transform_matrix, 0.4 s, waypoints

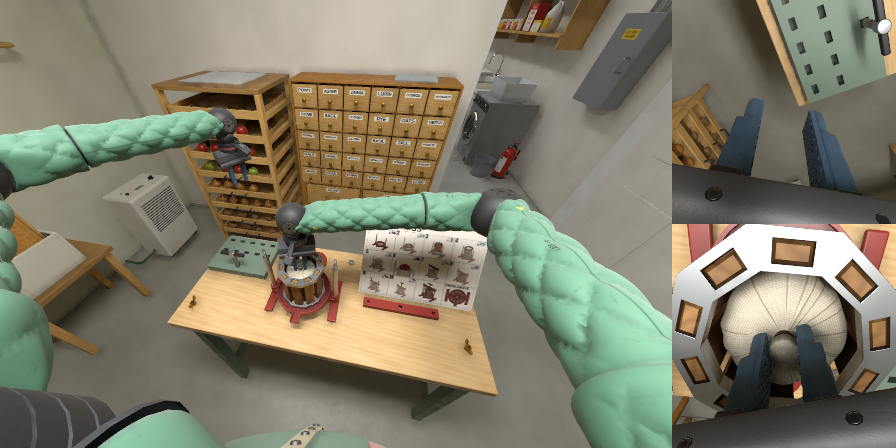R 581 216 195, -1 0 -100, -32 95 0, 20. L 819 506 352, 0 0 -100, -81 58 0, 32. Camera 150 22 802, 73 12 -67, 17 -99 0
right matrix: -0.949 -0.316 -0.007 0.581 -0.316 0.949 -0.003 0.216 0.008 0.000 -1.000 0.195; gripper: 0.020
left matrix: -0.584 -0.812 0.000 0.819 -0.812 0.584 -0.002 0.506 0.002 -0.001 -1.000 0.352; gripper: 0.032

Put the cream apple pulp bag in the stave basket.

right matrix: -0.949 -0.316 -0.007 0.582 -0.316 0.949 -0.003 0.216 0.008 -0.001 -1.000 0.188; gripper: 0.040
left matrix: -0.584 -0.812 -0.001 0.819 -0.812 0.584 -0.002 0.506 0.002 -0.001 -1.000 0.352
